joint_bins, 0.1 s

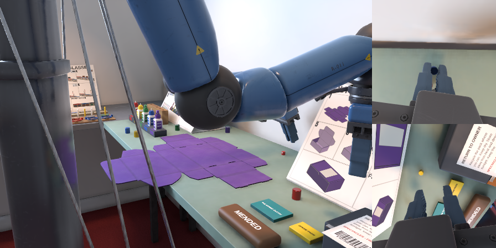R joints -17 17 93 0 -110 53, 510 -83 146, -1 0 -100, -58 -82 1, 30. L joints 22 10 83 3 -68 -6, 561 399 61, 40 12 -91, 28 -96 0, 11. Torso joints 709. Base. Camera 173 -623 366, 2 97 -24, 100 -2 -1

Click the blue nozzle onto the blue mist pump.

128 128 128 128 128 128 81 128 128 129 128 126 128 0 128 128 128 128
